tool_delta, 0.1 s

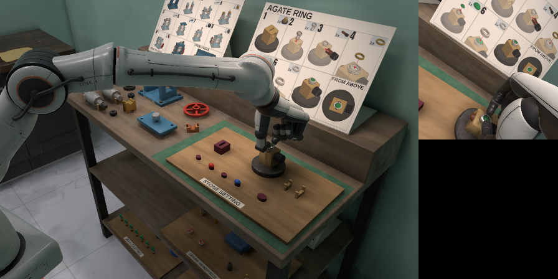R 171 555 796, -1 100 1, 75 1 67, 3, tips 25 47 155, 26 82 157, 10 62 96, -14 59 85, -31 57 77. Camera 641, 0 55 83, 100 0 0

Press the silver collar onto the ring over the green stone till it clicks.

R500500503500500500497t500502499i500497499m500500500r500500500l501500500
